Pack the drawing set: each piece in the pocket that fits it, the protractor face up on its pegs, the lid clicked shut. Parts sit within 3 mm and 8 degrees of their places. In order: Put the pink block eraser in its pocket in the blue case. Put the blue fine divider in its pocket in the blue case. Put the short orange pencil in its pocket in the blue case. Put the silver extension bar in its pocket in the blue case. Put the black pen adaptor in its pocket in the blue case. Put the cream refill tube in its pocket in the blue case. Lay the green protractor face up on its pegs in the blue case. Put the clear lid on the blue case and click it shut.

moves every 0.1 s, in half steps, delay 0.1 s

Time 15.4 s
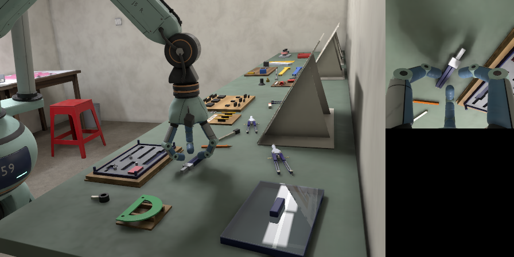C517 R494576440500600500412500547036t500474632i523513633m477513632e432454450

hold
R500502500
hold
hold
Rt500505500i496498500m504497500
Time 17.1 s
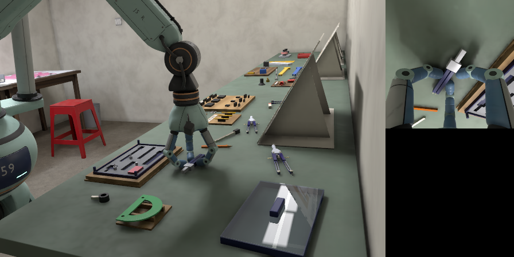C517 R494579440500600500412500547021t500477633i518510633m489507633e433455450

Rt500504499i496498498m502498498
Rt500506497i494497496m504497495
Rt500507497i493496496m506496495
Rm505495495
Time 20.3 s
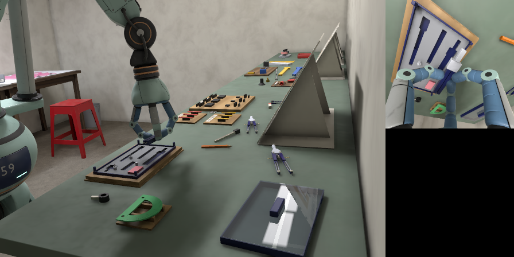C517 R474566448507599490592490462012t500480632i511507629m494507632e416434457

R498516501
hold
R500500500i501496499m500493497
hold
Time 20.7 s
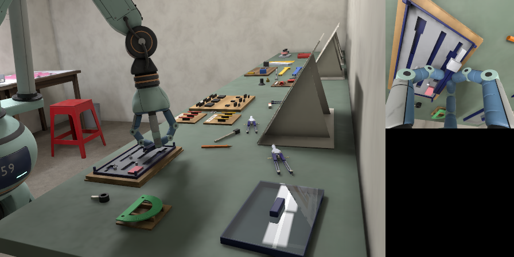C517 R474569448507599489592490461012t500480632i511507629m494507632e419437457

R500502500
R501512502499500496500
R499520504498500492500
R497520505
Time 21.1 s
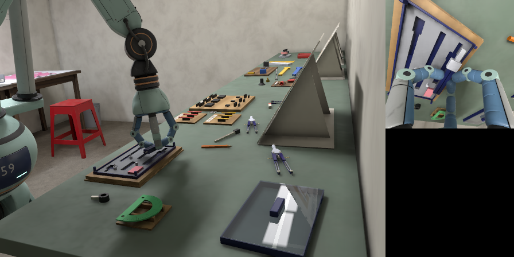C517 R474571448509599489591488461012t500480632i511507629m494507631e420437457

R497514503
R500510500499500498500
R500506500
R498504501
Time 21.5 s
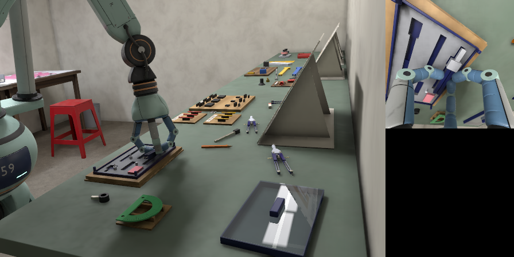C517 R474574449511599488591486461012t500480632i511507629m494507631e421439457

R496502501501500502500
R499502503503500510500
R504502505507500515500
R503504503507500510500t500506497i498498499m504495496
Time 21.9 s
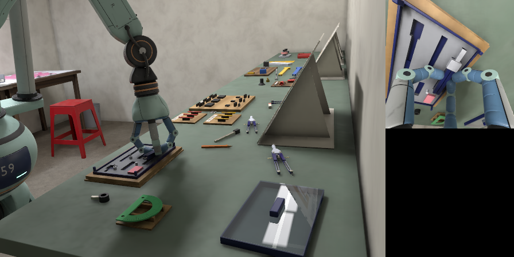C517 R473575449506599489592490461012t500480632i511507629m494507632e422439457

R500506500507500502500
R500504500506500498500
hold
hold
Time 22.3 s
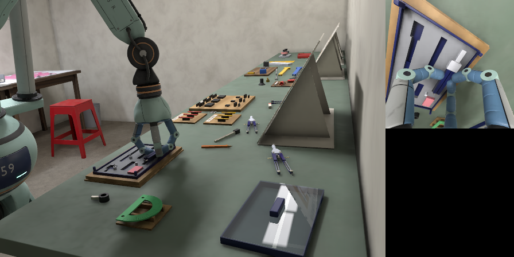C517 R474575449504600494592494461011t500480632i510507629m494507631e423441456

hold
Rt500503498i500499499m502497498
R501498502t500500499i499500500m501500500
Rt500498500i502501500m498501500
R500498500t500496500i504502500m496502500
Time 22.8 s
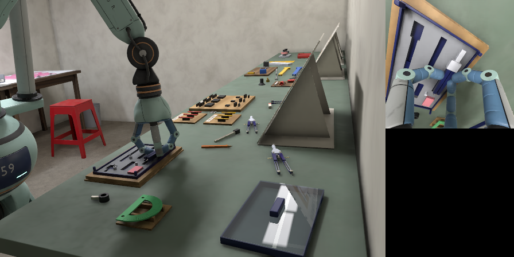C517 R474575449504600494592494461012t500480632i510508629m495508631e423441456

R500498500t500493501i507503501m487506500
R500494500t500496500i507503502m487505501
R500484500506500504500t500501500i506502502m490503501
R500474500511500509500t500503500i504501502
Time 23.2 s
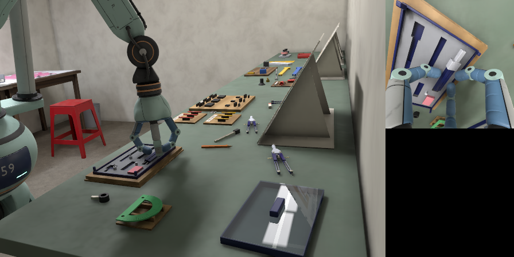C517 R474574449504600495592494461028t500474633i516510630m483512632e422440456

R502470499511500507500
R500474500m499499500
R499484498
hold
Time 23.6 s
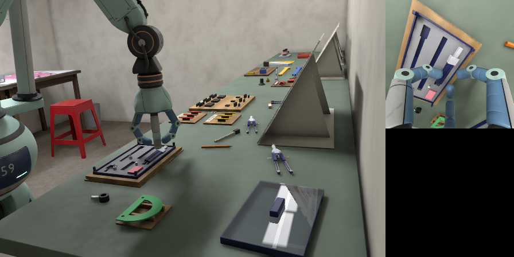C517 R474568450500600500592500461029t500477633i519511632m481512632e420438455

R500500500
hold
R500496500t500494500i506503501m495503500
R500482500t500489504i516509511m484509511
R504466501499500496500t500479512i526515514m475515514
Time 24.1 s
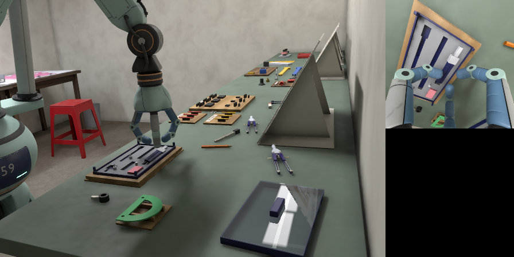C517 R474568449500600500592500461031t500476633i520511632m480512632e419438455

R522466503494500487500t500477513
R540472506489502478500i513508505m487508505
R543486509491500478500
R536494507491500480500
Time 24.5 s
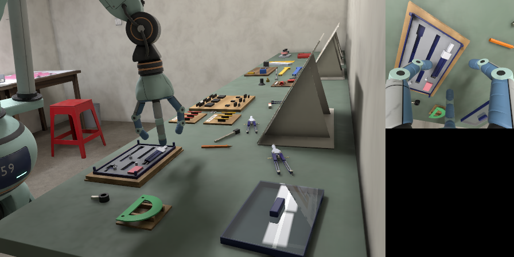C517 R478561450509600496591490460084t500452646i544525646m456526646e416434456

R520500504
R507500502498500494500t500498500
hold
hold
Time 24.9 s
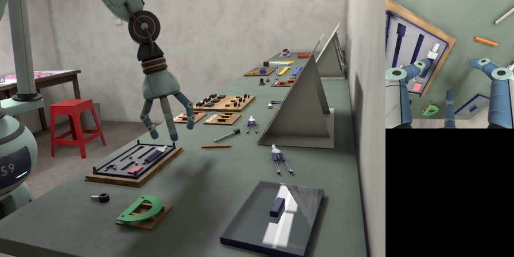C517 R483561451518598492590480461088t500449646i545526646m455527646e416434458

R500516500
R500530500
R500528500
R500518500
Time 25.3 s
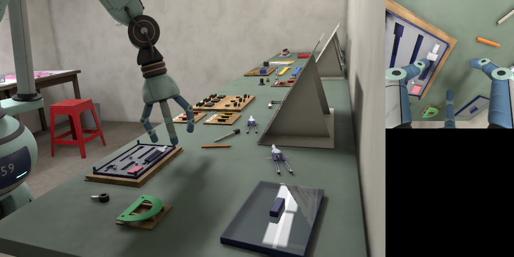C517 R483564451518598492590480461089t500447647i545526646m455527646e417435458

R500510500
R500506500
R500504500
R500504500
